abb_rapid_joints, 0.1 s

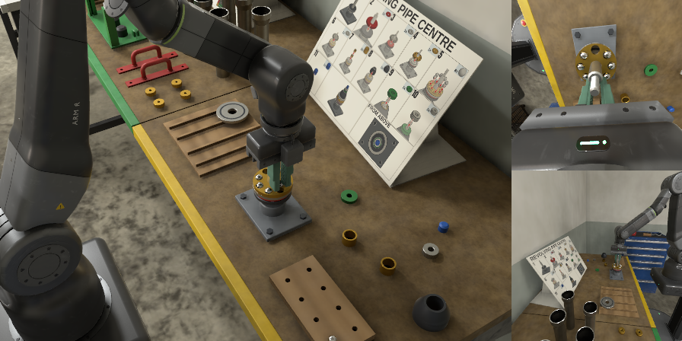R joints -9 30 100 0 50 -82, 482 1 104, 0 0 -100, 100 1 0, 12. Torso joints 480. Base. Camera 114 -599 809, 34 64 -69, 87 -48 -2
MoveAbsJ [-8.9,30.2,99.8,0.4,50.1,-82.0], vmax, fine, tool0;
g_MoveTo 12.4;
Set_torso [480.0];
Set_base [0.0,0.0,0.0];

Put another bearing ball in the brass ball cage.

MoveAbsJ [-8.8,30.3,99.9,0.4,49.9,-82.0], vmax, fine, tool0;
g_MoveTo 8.2;
Set_base [-0.1,0.1,0.0];
